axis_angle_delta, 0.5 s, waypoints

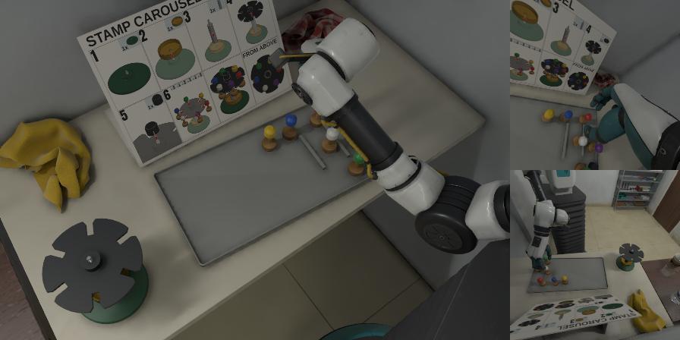R 529 -290 193, 0 0 -100, 67 -74 0, 40, tips 15 19 124, 23 74 126, 6 74 126, -10 40 66, -21 40 59. Base. Camera 279 282 885, 28 -44 -85, -82 -57 2

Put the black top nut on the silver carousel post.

position: -9.9 -2.9 -6.2; rotation: -0.01 0.00 1.00 35.2; gripper: 3.7; thumb: 0.0 0.2 0.0; index: 0.0 -0.1 0.0; middle: 0.1 -0.1 0.0; ring: 0.0 0.0 0.0; little: 0.0 0.0 0.0
base: 0.0 0.0 0.0
